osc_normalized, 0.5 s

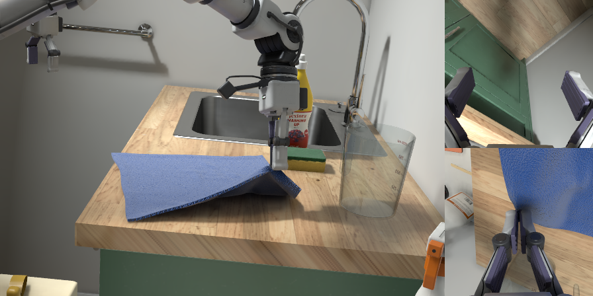R 615 -506 88, -18 -31 -93, 48 80 -36, 2. L 563 248 108, 0 0 -100, 0 100 0, 96. Camera -123 -1124 412, 66 68 -31, 73 -68 9

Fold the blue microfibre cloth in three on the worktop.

[0.129, 0.222, 0.093, 0.018, -0.015, 0.001, 0.99, 0.000, 0.000, 0.000, 0.000, 0.000, 0.000, -1.00]
